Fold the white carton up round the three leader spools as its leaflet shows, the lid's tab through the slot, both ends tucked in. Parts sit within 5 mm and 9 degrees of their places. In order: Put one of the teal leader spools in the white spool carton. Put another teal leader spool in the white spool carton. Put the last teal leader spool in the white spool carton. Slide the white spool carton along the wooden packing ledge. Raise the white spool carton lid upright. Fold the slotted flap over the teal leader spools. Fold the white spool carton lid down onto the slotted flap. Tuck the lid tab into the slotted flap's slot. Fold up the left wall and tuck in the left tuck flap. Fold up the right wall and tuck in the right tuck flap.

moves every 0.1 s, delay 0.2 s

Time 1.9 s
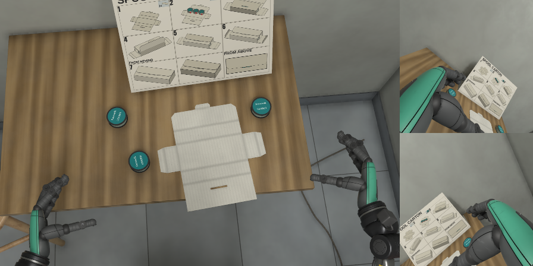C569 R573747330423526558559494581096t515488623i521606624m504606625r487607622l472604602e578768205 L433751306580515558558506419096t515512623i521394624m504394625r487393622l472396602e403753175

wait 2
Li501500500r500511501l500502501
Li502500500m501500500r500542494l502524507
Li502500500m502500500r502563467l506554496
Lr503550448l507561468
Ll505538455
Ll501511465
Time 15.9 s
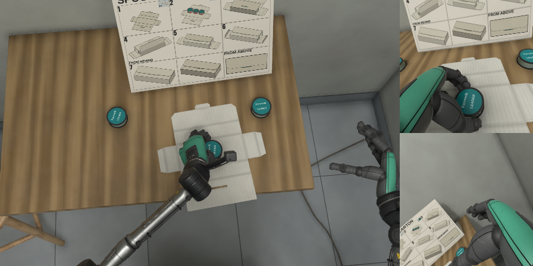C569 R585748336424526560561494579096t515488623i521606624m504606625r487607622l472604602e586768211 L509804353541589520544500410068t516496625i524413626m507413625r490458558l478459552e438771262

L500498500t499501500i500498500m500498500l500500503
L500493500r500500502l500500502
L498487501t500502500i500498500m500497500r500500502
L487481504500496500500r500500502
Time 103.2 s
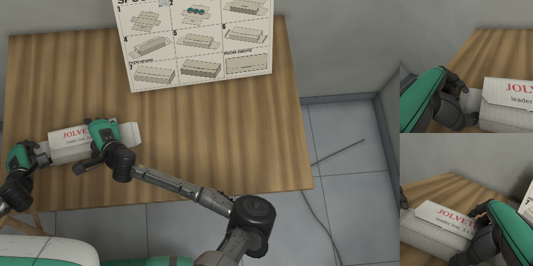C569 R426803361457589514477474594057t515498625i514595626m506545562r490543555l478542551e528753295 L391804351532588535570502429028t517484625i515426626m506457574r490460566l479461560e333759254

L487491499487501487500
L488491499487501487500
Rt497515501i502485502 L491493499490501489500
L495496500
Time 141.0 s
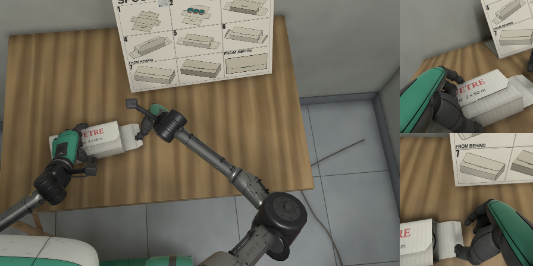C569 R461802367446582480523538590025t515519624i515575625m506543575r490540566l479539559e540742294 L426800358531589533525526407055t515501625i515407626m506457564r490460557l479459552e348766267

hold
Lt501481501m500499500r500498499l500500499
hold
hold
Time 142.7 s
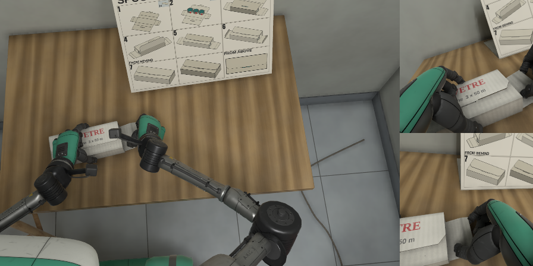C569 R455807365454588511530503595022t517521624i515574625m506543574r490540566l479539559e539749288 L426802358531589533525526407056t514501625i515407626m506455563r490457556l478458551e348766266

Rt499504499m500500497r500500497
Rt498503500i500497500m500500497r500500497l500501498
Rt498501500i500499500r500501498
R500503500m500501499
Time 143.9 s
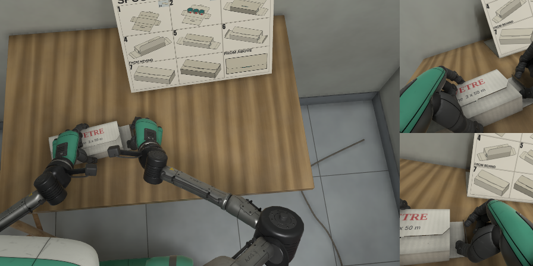C569 R453806365454588513517494598020t515523624i514573625m506543573r490540564l478539559e541746289 L426802357531589532525525406056t515501625i515407626m506455563r490457556l478458551e348766267

R499497503485498501500t501501500i501496500
R498498503486497501500i501497500
R499498503487496501500i500497500e494489513
R499497502488496501500
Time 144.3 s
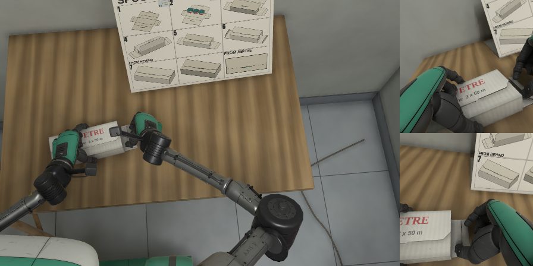C569 R453805365452587492514517598022t515521625i515573626m506543574r490540566l478539559e539742294 L426802357531589532525525406056t515501625i515407626m506455563r490457556l478458551e348766267

R500493502491497501500i500498500
R502489502494499501500t500498500i501500500
R506490502497506501500i500501500
R509494502498512500500i500502500
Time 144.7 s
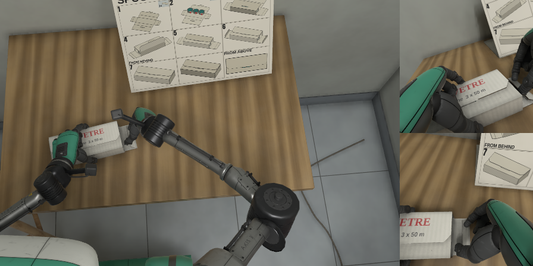C569 R452803365450584476509532594021t515521625i515571626m506543574r490540566l478539559e538739298 L426802357531589532525525406056t515502625i515407626m506455563r490457556l478458551e348766266

R508500502495512501500 L500499500
R504504504492507502500t500499500i500503500 L500497500
R503507504490505502500 L501494501
R502506504489504502500t500499500 L501492501
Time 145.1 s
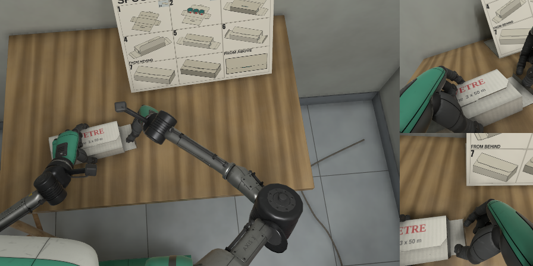C569 R455801366446581479522538590023t515520625i515573626m506543574r491540566l478539559e538739297 L426802357531589532525525406056t515501625i515407626m506455563r490457556l478458551e348766266

R499504502490500502500 L500491500
R495503501491496502500 L499492499
R494502500494493501500 L499495500
R493500500496491501500t500501500i500499500 L500498500
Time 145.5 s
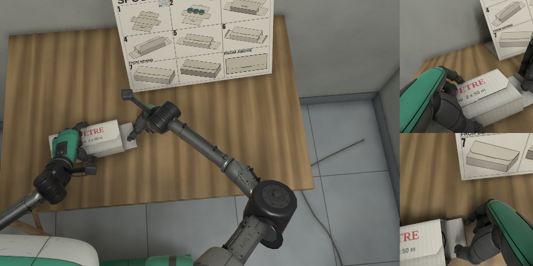C569 R455804366443575468522552583025t515519625i515575626m506543574r490540566l478539559e535740300 L426799358531589533525526407056t515501625i515407626m506455563r490457556l478458551e348766267

R493500500497490500500
R495500500497489500500t500500499
R497499501495489500500t500499500 L500504500
R499497503494488500500t500499500i499501500 L500509500
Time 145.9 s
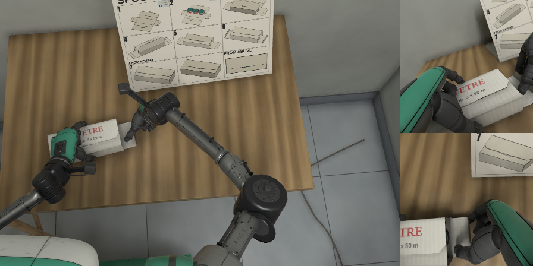C569 R452804366447572456510557581024t515519625i515574626m506543574r490540566l478539559e530740303 L426798358531589533525526407056t515501625i515407626m506455563r490457556l478458551e348766267

R500495502495487500500 L500511499
R499494501497486500500i500499500 L499510499
R499495501500488500500t500501500 L499507499
R499497501503491500500i500497500e497495504
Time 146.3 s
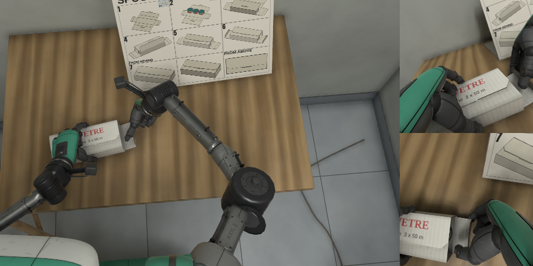C569 R452802366456568441495563577026t515518624i515576626m506543574r490540566l478539559e523739307 L426801358531589533524526407056t515501625i516407626m506455563r490457556l478458551e348766266

R500499500503495500500i500497500
Rt500501500i500497499
Ri501497499
Ri501497499
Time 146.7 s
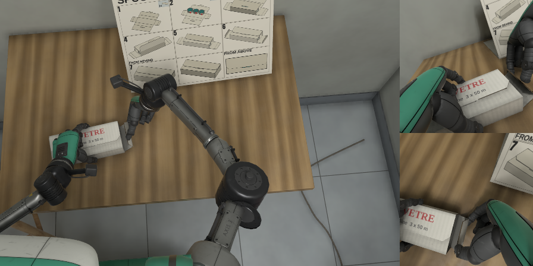C569 R452801366463569438486562578025t515519624i515575626m506543574r490540566l478539559e522738309 L426802358531589533524526407056t515501625i516407626m506455563r490457556l478458551e348766266

R500500500501501500500t500502500i500499500
R500501500505502501500t500504500i500496500m500500499l501500500
R500501499509504502500t501509499i501492499m500500497r500500498l501501498
R499501497512507502500t501514497i502486497r500500497
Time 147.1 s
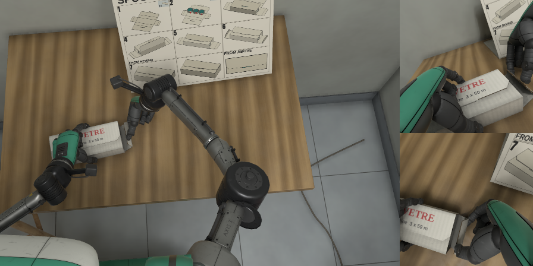C569 R452802366462570440487561579023t515521624i515574625m506543574r491540566l478539559e524738308 L426802358531589533524526406056t515501625i516407626m506455563r490457556l478458551e348766266

R499501496514509502500t500507499i501493499m500500497l501500497
R498501496514506502500i500496500m500500497r500500497l500500498
R497501496512502502500t500503500i500497500m500500497r499500497l500500498
R495501497509498501500t500504499i501495499m500500497l500500498
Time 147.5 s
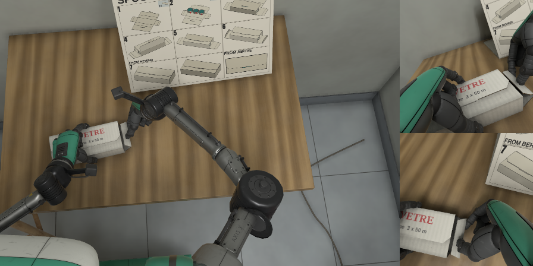C569 R452802366456579458494545589010t516530623i516566624m507543571r491540563l479540556e533739302 L426802358531589533524526406056t515501625i515407626m506455563r490457556l478458551e348766266

R493500498505494501500t500503499i501495499m500500497r500500497l500501498
R494500499500491502500t499502500i501496500m500500497l500501498
R495500500497489503500t497501500i500497500
R496500501495487503500t496500500i500499500m500500501r500500501l501499501
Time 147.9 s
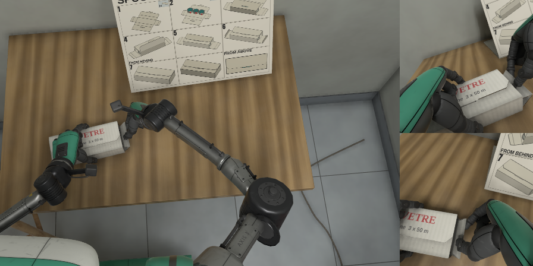C569 R451802366456583465491535593009t518530623i515565624m507543567r490540560l479540554e534739300 L426802357531589532525526406056t515501625i515407626m506455563r490457556l478458551e348766266

R496499501495485503500t495496500i500502500m500500502r500500504l500500502
R496499500495486502500t495495501i500504501m500500507r500499504l500499506
R496499500496488501500t494495501i500505501r500498503l500499505
R498498501496489501500r500500502
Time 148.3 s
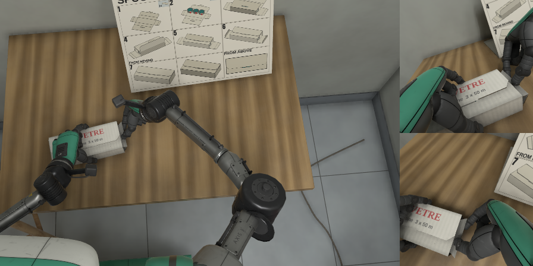C569 R449801366461578451471540587012t518528624i515566625m507543567r490540561l479540555e529740304 L426802357531589532525525406056t515502625i515407626m506455563r490457556l478458551e348766266

R498498501496490501500i500504500m499500502r500500502
R498498500498494501500t500499500m499500502
R498499500i501503500r500500502
R498499500500499500500r500501501
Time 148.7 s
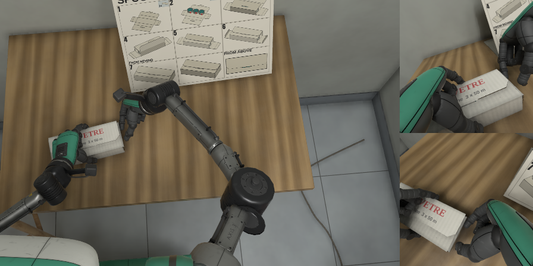C569 R449801366468574441458544579018t515524625i514570625m506543573r491539564l479539559e524740307 L426802357531589532525525406056t515502625i514407626m506455563r490457556l478458551e348766266

hold
Rr499501501
Ri501501501 Lt499477500i502521500
R497499499 Lt500463498i503535498m500500501r500500501l501500501
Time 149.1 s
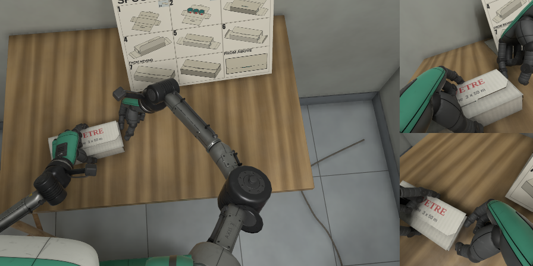C569 R449801366468574441458545579019t515523625i515571625m506543574r490540566l479539559e524740307 L425802357531589532525525407056t516502625i514407626m506455563r490457556l478458551e348766266

Lt501457496i504540496
R496500499i501501500 Lt501456495i504541495m501500500
R495500499 Lm500500499r499500499
Ll500500499
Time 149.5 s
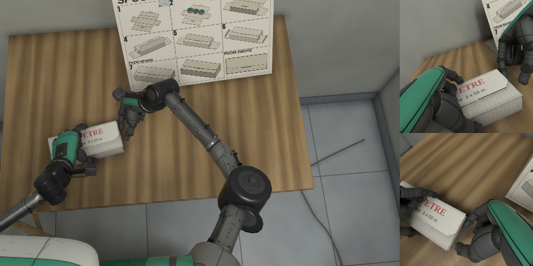C569 R449801366468575441458544579018t515523625i515571626m506543574r490540566l479539559e524740307 L425802357531589532525525407054t515501625i515408626m506455564r490457557l479458552e348766266

R494500498
hold
R494500498
hold
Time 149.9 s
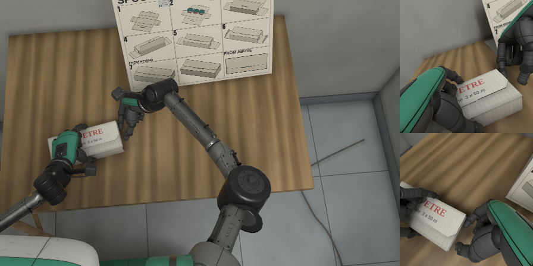C569 R449801366468575442458544579018t515523625i515570625m506543574r490540566l479539559e523740307 L425802357531590532525525407054t515501625i514409625m506455563r489457556l478458551e348766266

hold
Ri501502501
hold
Lt500466498i503531498
R499499499 Lt500489501i501510501
R503498500 L503501500t500501500i500499500
R510496500 Lt500501500
R516493500e512494498 L502501500t500501500i500499500
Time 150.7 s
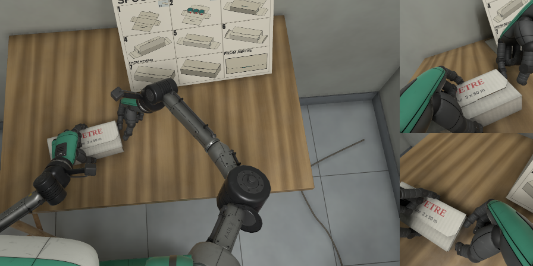C569 R449800366468575441458544579019t515523625i515571626m506543574r490540566l479539559e523740307 L425802357531589532525525407056t515502625i513408625m506455563r489457556l478458551e348766266

R518488495i500499500 Lt500501501i500499501
R516484491 Lt500504500i501494500m500501502r500501501l500501501
R515483487 L500499500t501508498i502490498m500501505r501503503
R514483486i499499500 Lt500506498m500502507r500502506l500501504
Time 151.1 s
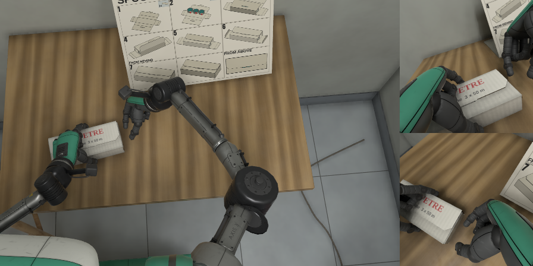C569 R455797364468575441457544579019t515523625i516572626m506543574r490540566l479539559e530737305 L426802358531589533525526407061t515505625i513404626m506455563r489457556l478458551e348767266

R514483486 Lt500503499i501496499m500501507
R514482486 Lm500500506r500500503l501501506
R514482486 Lr500500502l501501504
R513482486 L500499500r500500502l500500503
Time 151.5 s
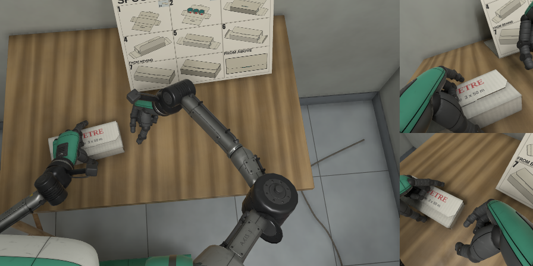C569 R461789358468575442458544579019t515523625i515571626m506543574r490540566l479539559e539734300 L426802358531589533525526407071t515512623i515395624m506457571r490460561l478460555e348767266

R512482485 L500493500m500500501r500500502l500500502
R512483486 L500486500m500500501r500500502e496495505
R510486488 L500477499r500500502
R507490492 L500471498r500500502
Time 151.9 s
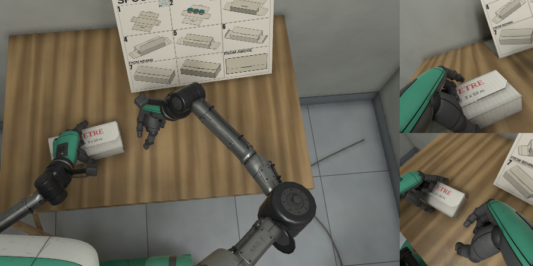C569 R466782352468575442458544579019t515523625i515571626m506543574r490540566l479539559e546731294 L426800358531589533525526407071t515511623i515395624m506457574r490460564l478460559e348766267

R504495495 L499469492
L499469485
L499471480
L499473478e491495498
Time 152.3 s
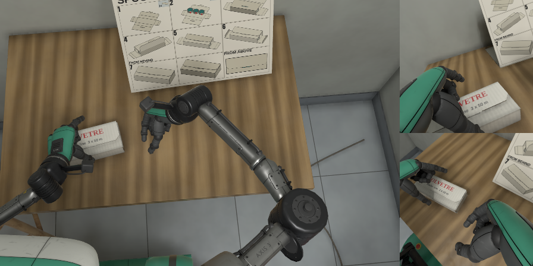C569 R469778349468574441458544579019t515523625i515571626m506543574r490540566l479539559e548729292 L425788355531589533525526407071t515511623i515395624m506457574r490460566l478461559e345764268

L498478481
L499484486
L500491493
hold
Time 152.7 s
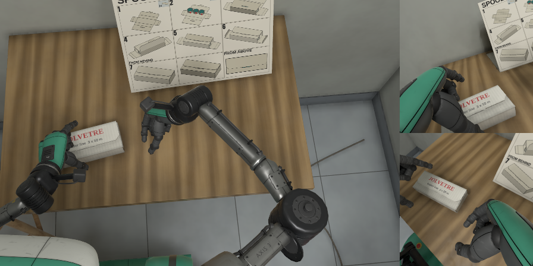C569 R468778349468574441457544579019t515523625i515571626m506543574r490540566l479539559e548729292 L424778347531589533524526407071t515511623i515395624m506457574r490460566l478461559e342762267

L500500500
hold
R500499500
hold
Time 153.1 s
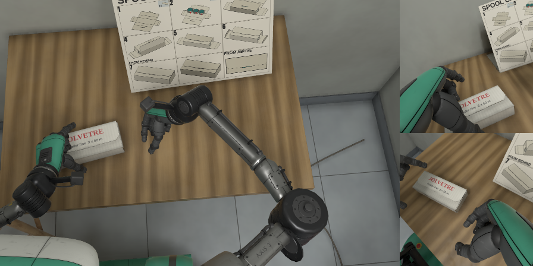C569 R468778349468574441457544579019t515523625i515571626m506543574r490540566l479539559e548729292 L424776346531589533524526407071t515511623i515395624m506457574r490460566l478461559e342762267

hold
R500500500
hold
hold
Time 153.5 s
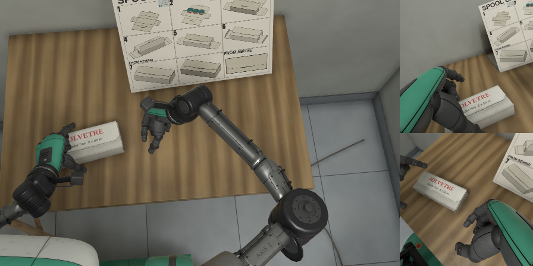C569 R469778349468574441457544579019t515523625i515571626m506543574r490540566l479539559e548729293 L424777346531589533524526407071t515511623i515395624m506457574r490460566l478461559e342762267

hold
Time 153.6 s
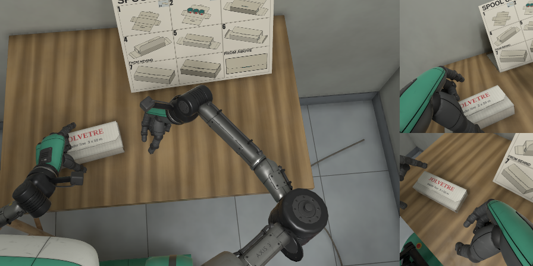C569 R469778349468574441457544579019t515523625i515571626m506543574r490540566l479539559e548729292 L424777346531589533524526407071t515511623i515395624m506457574r490460566l478461559e342762267

hold
hold
hold
hold
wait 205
done
